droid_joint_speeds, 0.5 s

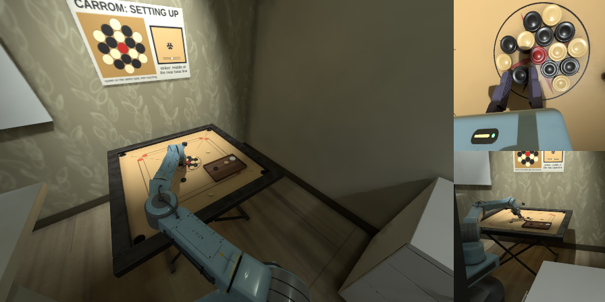R joints -42 83 -86 62 -80 -62 13, 815 132 535, 58 -18 -80, -29 -96 0, 30. Torso joints 121. Base. Camera 22 152 1127, 77 -30 -56, -36 -93 0

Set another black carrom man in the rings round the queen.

[0.00, 0.04, 0.02, 0.01, 0.02, 0.05, -0.03, 0.66, 0.000, 0.000, 0.000, 0.000]
